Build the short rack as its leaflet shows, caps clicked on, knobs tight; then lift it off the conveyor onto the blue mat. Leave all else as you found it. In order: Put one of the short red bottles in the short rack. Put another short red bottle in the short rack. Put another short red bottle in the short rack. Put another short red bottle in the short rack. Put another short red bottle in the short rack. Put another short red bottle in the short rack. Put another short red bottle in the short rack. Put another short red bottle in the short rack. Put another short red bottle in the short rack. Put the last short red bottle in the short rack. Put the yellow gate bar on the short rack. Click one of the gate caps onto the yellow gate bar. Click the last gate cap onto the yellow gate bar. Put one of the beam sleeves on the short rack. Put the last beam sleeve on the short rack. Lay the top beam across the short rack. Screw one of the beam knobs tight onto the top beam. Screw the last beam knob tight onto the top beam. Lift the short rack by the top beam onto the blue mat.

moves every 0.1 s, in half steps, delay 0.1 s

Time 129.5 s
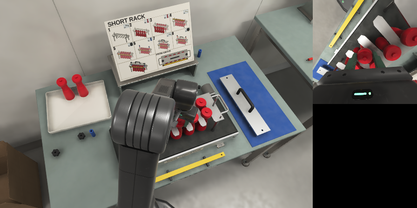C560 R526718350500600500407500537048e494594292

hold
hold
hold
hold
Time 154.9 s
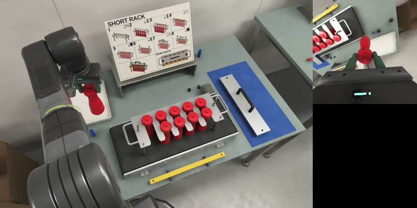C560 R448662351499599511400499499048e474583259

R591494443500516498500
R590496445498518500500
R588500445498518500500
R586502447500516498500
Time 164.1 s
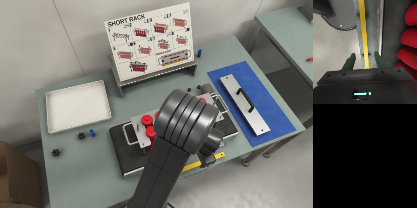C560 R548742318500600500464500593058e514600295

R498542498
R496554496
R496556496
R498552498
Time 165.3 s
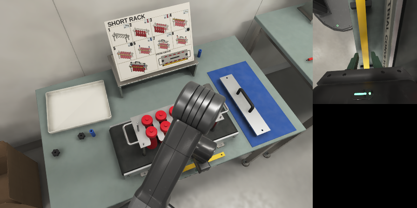C560 R547766318500600500464500593038e525618313

hold
hold
hold
R498500498500500500462
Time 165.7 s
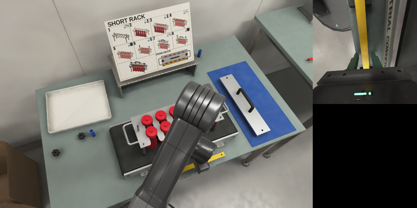C560 R547768318500600500464500593038e525620314

hold
hold
hold
hold
hold
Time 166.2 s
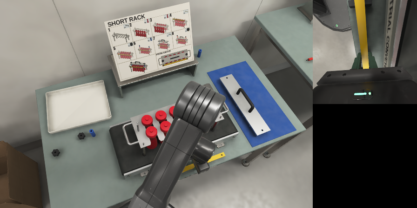C560 R547769318500600500464500593019e525620314

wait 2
R500486500
R500472500
R498454498
R496438498
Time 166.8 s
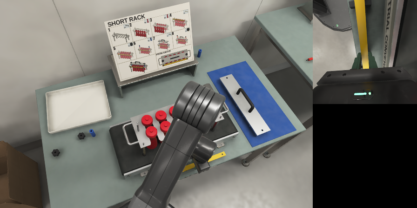C560 R547766318500600500464500593019e524618312

R496422498
R498414498
R500412498
R498412498
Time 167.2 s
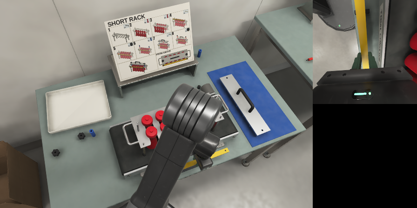C560 R547750318500600500464500593019e517605301

R498414500
R500416502
R504416504
R501416506
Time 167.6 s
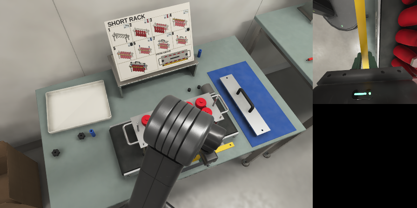C560 R547731318500600500464500593019e508594286

R494422517
R484430535
R474450556
R468472569
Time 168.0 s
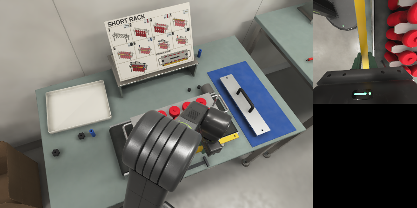C560 R546714322500600500464500593019e501589276

R470488571
R475494564
R480498552
R484498540
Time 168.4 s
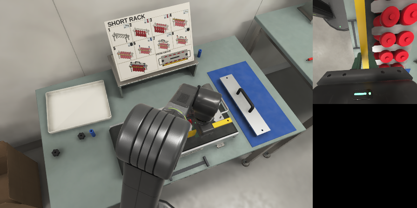C560 R540710337500600499464501593019e498590282

R487504527502500500500
R490508517
R495510508
R498512502
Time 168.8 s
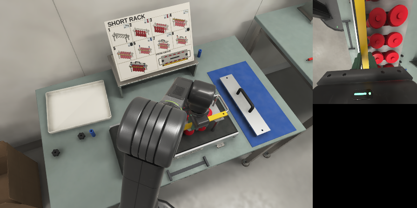C560 R537711344500600500465500594019e498592286

hold
hold
hold
hold
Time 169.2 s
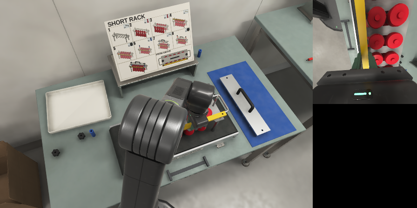C560 R537713344500600500465500593019e498592287

R498504498
R500510498
R500512498
R500510498
R498510498
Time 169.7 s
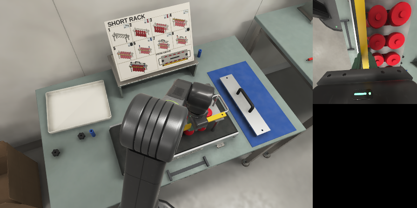C560 R537715344500600500464500593019e499593288

R498510498
R498510498
R498508498
R498508498
